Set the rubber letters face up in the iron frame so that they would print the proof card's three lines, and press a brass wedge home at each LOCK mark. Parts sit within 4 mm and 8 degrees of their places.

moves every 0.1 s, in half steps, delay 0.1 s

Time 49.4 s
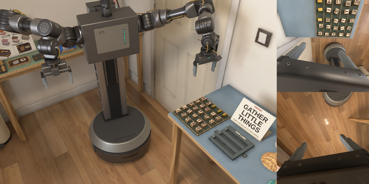C539 R391690502500600500594500535110e340619536 L583715553500600500406500465110e587639613

hold
B502500499
B508500496
B516500492
B524500487
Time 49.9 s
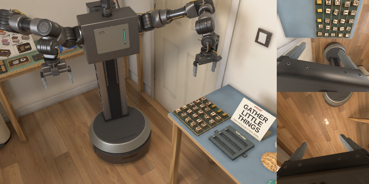C539 R391690501500600500594500534110e340619535 L583715550500600500406500466110e588639609

B532499483
B540499479
R498502498 B547499477
B552499475
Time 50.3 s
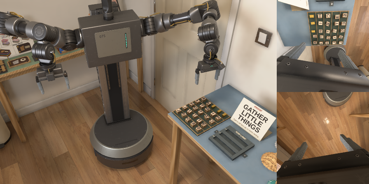C539 R388690488500600500596500529110e339619525 L583715526500600500404500472110e591639586

L500502496 B558498470
B564498467
B568498466
B571498465
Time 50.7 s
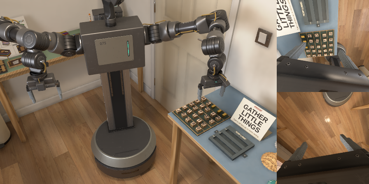C539 R382690469500600500598500520110e337619510 L580715489500600500402500481110e593639547

R500500498 B572497462
B574497462
B575497463
B575498464
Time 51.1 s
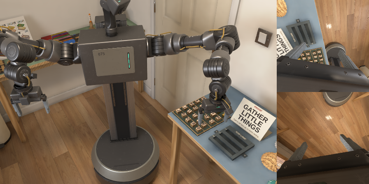C539 R372690447500600500600500509110e332619493 L571715445500600500400500492110e591639502

B574497462
B570497464
B567498466
B565498470
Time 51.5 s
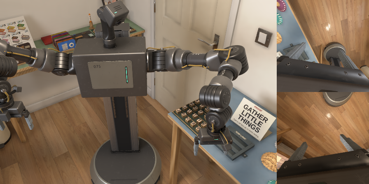C539 R361690426500600500600500498110e326619477 L559715403500600500400500502110e584639458

B559498470
B554498472
B547499477
B540499481
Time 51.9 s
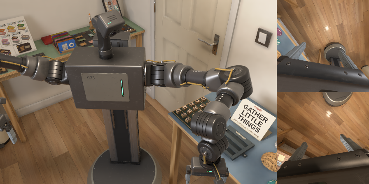C539 R351691411500600500600500490110e320619465 L546716372500600500401500510110e576639425

B533499483
R502498504 L503498506 B525499487
B517499492
L502498504 B509500496
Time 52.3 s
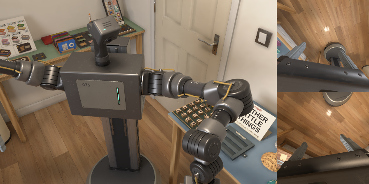C539 R346691404500600500599500486110e317619459 L539716358500600500401500514110e571639409

B503500499
B500500504
B499500509
B500500515
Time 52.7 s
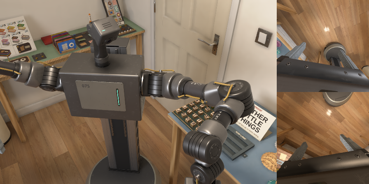C539 R347690403500600500599500488110e318619456 L541715359500600500401500513110e573639410

B500500521
R502500498 B500500528
L502500502 B500500534
B500500539
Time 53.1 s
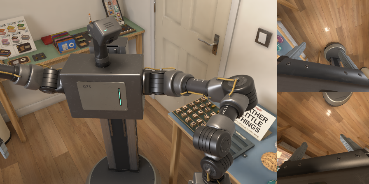C539 R355690395500600500600500495110e322619446 L552715366500600500400500505110e579639419

R502498500 B500500544
L502500500 B500500548
B500500553
B500500558
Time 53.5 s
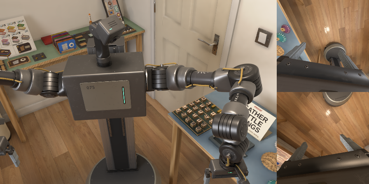C539 R371690382500600500600500509110e331619429 L569715381500600500400500492110e589639437

B500500563
B500500566
R502500500 L500500502 B500500570
B500500573
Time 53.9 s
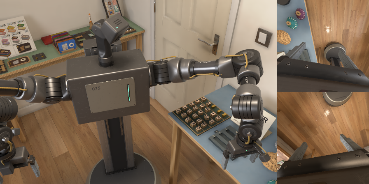C539 R395690369500600500596500527110e347619407 L590715405500600500404500473110e599639465

B500500576
B500500580
B500500582
B500500584
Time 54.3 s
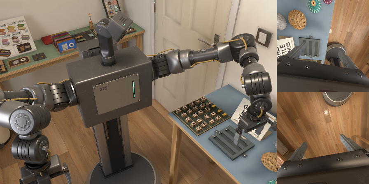C539 R427690360500600500588500548110e371619386 L609715439500600500412500452110e604639499

L500500502 B500500586
B500500588
B500500589
B500500591
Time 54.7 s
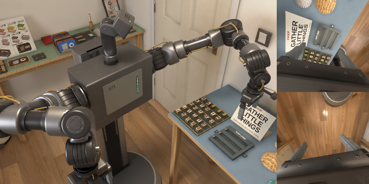C539 R463690358500600500573500569110e403619369 L620715481500600500427500432110e600639537

B501500591
B501499591
B500499591
B500499590
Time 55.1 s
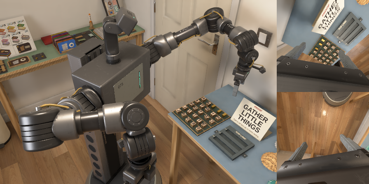C539 R500690366500600500553500585110e439619361 L620716524500600500447500415110e586639574

B500499590
B500499587
B500499587
B500499584
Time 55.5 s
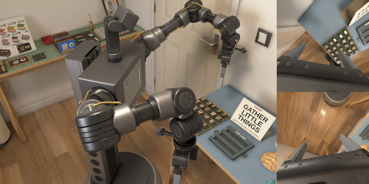C539 R533690382500600500529500596110e475619362 L609715566500600500470500404110e564639606

B500499582
B501499579
B501499576
B501499573
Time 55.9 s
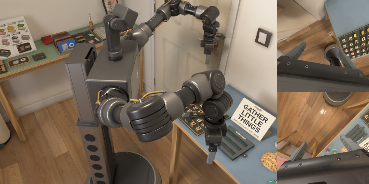C539 R559690404500600500507500600110e507618371 L590715600500600500493500400110e537639629

B500499570
L500498498 B500499566
B500499561
B501499557
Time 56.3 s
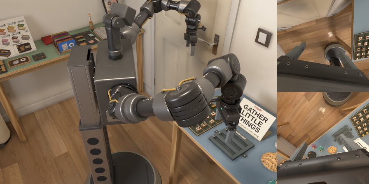C539 R575690426500600500487500599110e531619384 L568715625500600500512500401110e511639643

R500500498 B501499552
R500500498 B501499547
B500499543
B500499538
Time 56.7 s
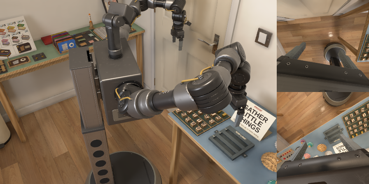C539 R585690444500600500473500596110e547619396 L550715640500600500526500403110e491639649

R498500498 L500498498 B501499532
B501499526
L504500498 B501499521
B500499516
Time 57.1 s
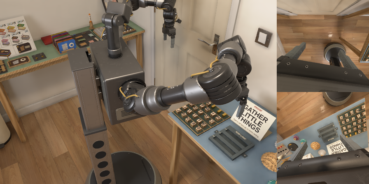C539 R589690455500600500466500594110e555619404 L539715647500600500534500406110e479639652

R498498498 B500499510
hold
hold
R502502498
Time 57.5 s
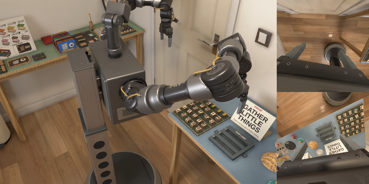C539 R590690458500600500464500593110e556619406 L536715649500600500536500407110e476639652

hold
hold
L500500500
hold
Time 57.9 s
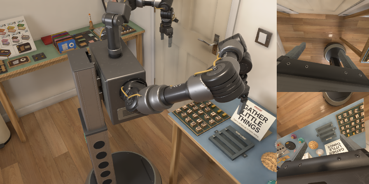C539 R590690457500600500464500593110e556619406 L537715649500600500536500407110e477639652

hold
R498502504 B500500500
R491506511500496500500e497490506
R479516530500492500500e496484517
R465524550500486500500e505488526
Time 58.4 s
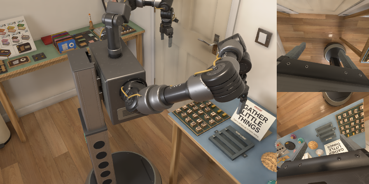C539 R589691459500600500462500593110e556617407 L537715649500600500536500407110e477639652

R453534569500482500500e518498536
R444542584500478500500e527500550
R439548589500476500500e530500561
R437548591502476500500
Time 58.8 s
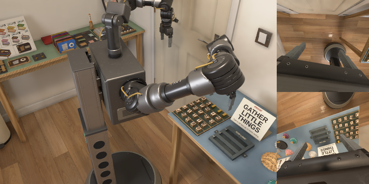C539 R579699474500600499450501587110e561616418 L537715649500600500536500407110e477639652

R437546591502476502500
R439546591502476502500
R439546591502476500500
R441546588502476500500
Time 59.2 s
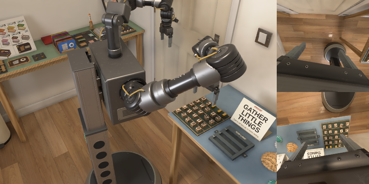C539 R566709492500600500436500577110e567618436 L537715649500600500536500407110e477639652

R446540580500478500500
R456532563500482502500e524534578
R472520541502488502500e533554545
R488510519e534560519
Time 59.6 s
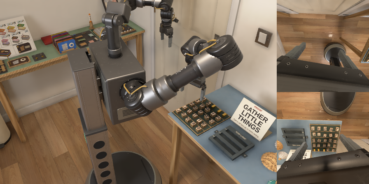C539 R556716507500600499426500567110e573624453 L537715649500600500536500407110e477639652

R498504504e522540504
Re508516501
R498500500
hold
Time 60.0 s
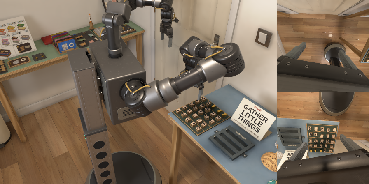C539 R555717509500600500425499566110e575629453 L537715649500600500536500407110e477639652

hold
hold
hold
R502504502500496498460
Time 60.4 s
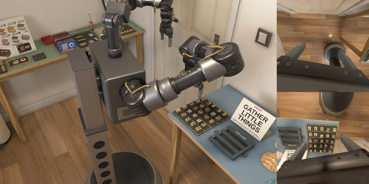C539 R555717509500600500425500566110e575629453 L537715649500600500536500407110e477639652

R505512508500488498460e497496512
R512532521500470500460e499502526
R522552534500452500460e506522540
R533574545500432500460e515548553
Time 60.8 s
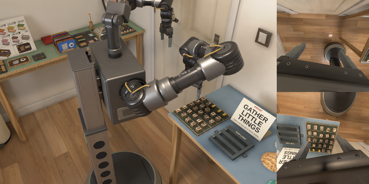C539 R557722512500600500416500555075e576631459 L537715649500600500536500407110e477639652

R539588552500418500464e518562558
R540594556500412500500
R538592554500414500500
R535582549502424498500
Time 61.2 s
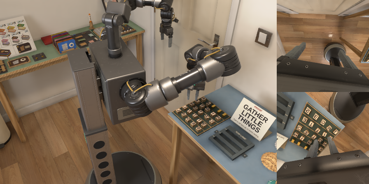C539 R565740522499600499400499500031e579644471 L537715649500600500536500407110e477639652

R528566539502438498500
R519542526502460498500
R510520515502478500500
R502508504500492500500
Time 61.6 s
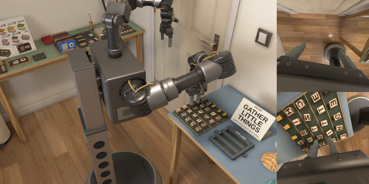C539 R570751530500600500407500463031e579651477 L537715649500600500536500407110e477639652

R500502500
hold
hold
hold
R509522509
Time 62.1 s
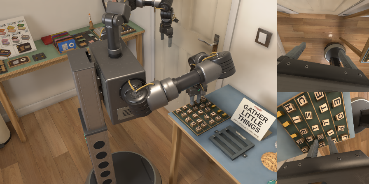C539 R570752530500600500408500461031e579651478 L537715649500600500536500407110e477639652

R516544518500498500500
R512548515
R505534506
R500530500
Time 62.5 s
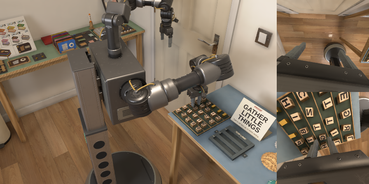C539 R572760533500600500408499460031e579658481 L537715649500600500536500407110e477639652

R500532500
R498528498
R500518500
R500508500
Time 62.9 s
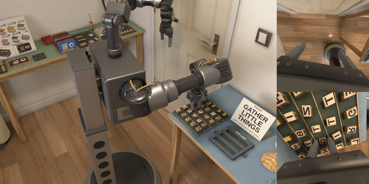C539 R572765532500600500408500460031e580662482 L537715649500600500536500407110e477639652

R500504500
hold
hold
R500500500502500500469
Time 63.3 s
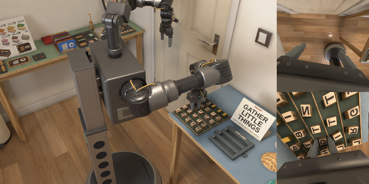C539 R572766532500600500408500460031e580663482 L537715649500600500536500407110e477639652

hold
R500498500500500500500
hold
hold
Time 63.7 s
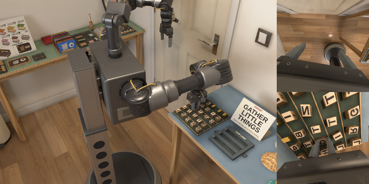C539 R572766533500600500408500460023e580663482 L537715649500600500536500407110e477639652

R500498500
R500490498
R500472498
R502456498
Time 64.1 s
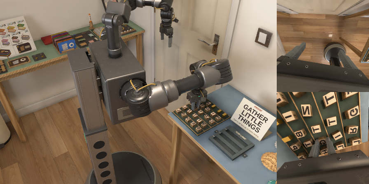C539 R572765532500600500408500460023e580661481 L537715649500600500536500407110e477639652

R509454487
R519460472500498500500
R541476444500496500500
R562492417500496500500e518482420
